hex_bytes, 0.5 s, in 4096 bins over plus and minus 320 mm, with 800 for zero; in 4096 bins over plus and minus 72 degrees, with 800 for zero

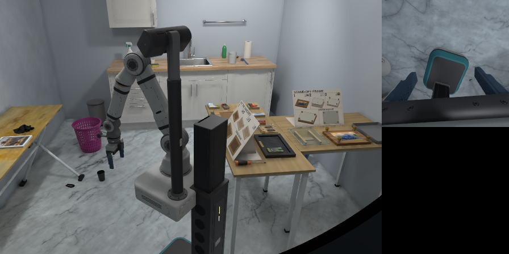R -407 835 1289, 0 100 -1, 25 1 97, 107. Base. Camera 1802, 0 44 90, 100 0 0

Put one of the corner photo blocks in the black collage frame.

800800800800800800066B1A7CB6BC
